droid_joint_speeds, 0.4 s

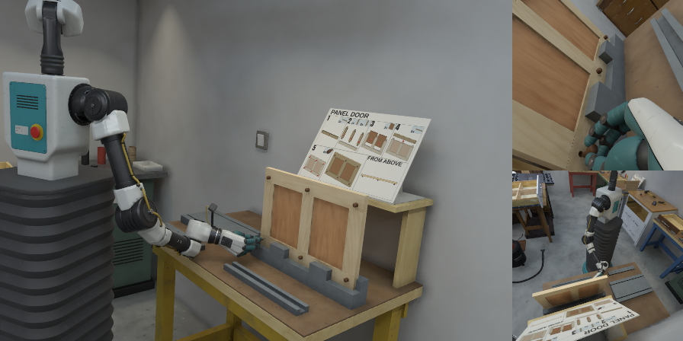R joints -6 21 65 -69 -58 -150, 388 -555 66, 83 -54 -14, -55 -81 -18, 0, tips 15 40 124, 25 59 126, 6 51 124, -10 43 56, -22 41 51. Torso joints 460. Base. Camera -1019 -1048 607, 92 34 -19, 36 -93 8

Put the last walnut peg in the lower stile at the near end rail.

[0.05, 0.01, -0.04, 0.01, 0.02, 0.00, 1.00, 0.000, 0.000, 0.000, 0.000, 0.000, 0.000, 0.000, 0.000, 0.000, 0.000, 0.000, 0.000, 0.000, 0.000, 0.000, 0.000, 0.000, 0.000, 0.000]
